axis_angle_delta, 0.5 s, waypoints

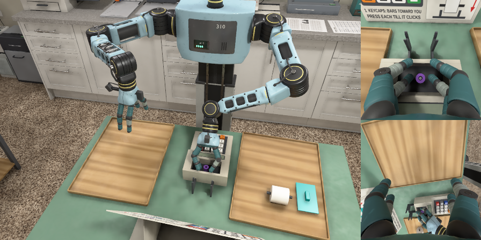R 497 -226 236, 0 0 -100, -99 13 0, 112, tips 19 -66 131, 19 66 131, -19 66 131, -19 -66 131. L 539 54 66, 66 2 -75, 2 -100 0, 32, tips 18 25 131, 19 -23 131, -19 -24 131, -19 23 131. Base. Camera 1225 159 909, -73 -20 -66, -24 97 -4

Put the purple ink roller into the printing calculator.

right position: 0.0 0.0 0.0; rotation: -0.89 0.46 0.03 0.1; thumb: 0.0 0.0 0.0; index: 0.0 0.0 0.0; middle: 0.0 0.0 0.0; ring: 0.0 0.0 0.0
left position: 0.1 0.0 1.6; rotation: 0.12 0.99 -0.01 0.2; gripper: 0.5; thumb: 0.0 -1.1 -0.3; index: 0.0 1.7 -0.5; middle: 0.0 1.7 -0.6; ring: 0.0 -1.7 -0.5
base: 0.0 0.0 0.0
